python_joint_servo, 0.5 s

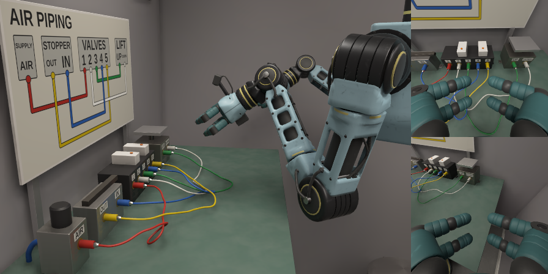R joints 26 33 -5 103 71 -78 57, 570 -191 172, 49 66 -57, 80 -60 0, 22, tips 19 -19 109, 19 19 109, -19 19 109, -19 -19 109. L joints 7 -4 -25 131 -43 -98 122, 488 199 163, 71 40 -57, 49 -87 0, 22, tips 19 19 109, 19 -19 109, -19 -19 109, -19 19 109. Torso joints 706. Base. Camera -128 888 380, 63 -73 -25, -76 -65 0
right.servo_j([0.460, 0.568, -0.092, 1.798, 1.244, -1.361, 0.994])
right.gripper.move(0.022)
right.move_thumb(0.019, -0.019, 0.109)
right.move_index(0.019, 0.019, 0.109)
right.move_middle(-0.019, 0.019, 0.109)
right.move_ring(-0.019, -0.019, 0.109)
left.servo_j([0.130, -0.066, -0.444, 2.292, -0.747, -1.703, 2.136])
left.gripper.move(0.022)
left.move_thumb(0.019, 0.019, 0.109)
left.move_index(0.019, -0.019, 0.109)
left.move_middle(-0.019, -0.019, 0.109)
left.move_ring(-0.019, 0.019, 0.109)
torso.move(0.706)
base.move(0.000, 0.000, 0.000)

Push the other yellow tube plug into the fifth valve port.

finish()
